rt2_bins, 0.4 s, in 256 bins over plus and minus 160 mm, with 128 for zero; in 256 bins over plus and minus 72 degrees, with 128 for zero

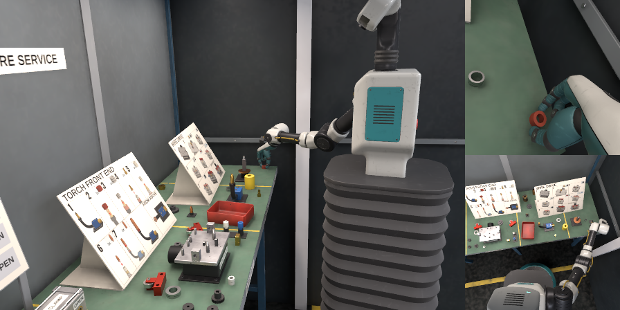R 558 -571 16, 0 0 -100, 87 -50 0, 15, tips 15 26 124, 15 67 126, 6 43 74, -10 40 66, -21 39 59. Base. Camera -23 1192 600, 38 -88 -27, -92 -38 -4

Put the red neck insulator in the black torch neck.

0 128 128 128 128 128 129 255 128 131 128 128 123 128 128 128 128 128 128 128 128 128 128 128 128 128
